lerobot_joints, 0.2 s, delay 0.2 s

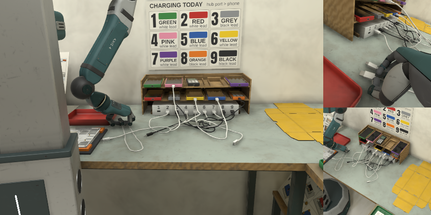R joints 60 89 128 -81 38, 238 -248 818, 43 0 -90, 0 -100 0, 2, tips 18 35 103, 18 61 107, 7 44 74. Torso joints 854. Base. Camera -742 -263 1178, 95 -14 -29, -15 -99 -3
{"j1.pos": 60.4, "j2.pos": 89.2, "j3.pos": 128.0, "j4.pos": -81.2, "j5.pos": 38.0, "grip.pos": 2, "thumb_x.pos": 18.2, "thumb_y.pos": 35.1, "thumb_z.pos": 103.5, "index_x.pos": 18.0, "index_y.pos": 61.0, "index_z.pos": 107.4, "middle_x.pos": 6.6, "middle_y.pos": 43.8, "middle_z.pos": 74.3, "t1.pos": 854.0, "forward.pos": 0.0, "left.pos": 0.0, "turn_left.pos": 0.0}

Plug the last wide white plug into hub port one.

{"j1.pos": 60.9, "j2.pos": 89.1, "j3.pos": 127.8, "j4.pos": -80.8, "j5.pos": 37.8, "grip.pos": 7, "thumb_x.pos": 17.1, "thumb_y.pos": 30.5, "thumb_z.pos": 109.0, "index_x.pos": 18.0, "index_y.pos": 61.1, "index_z.pos": 108.4, "middle_x.pos": 6.6, "middle_y.pos": 43.8, "middle_z.pos": 74.5, "t1.pos": 853.3, "forward.pos": 0.1, "left.pos": 0.0, "turn_left.pos": 0.0}
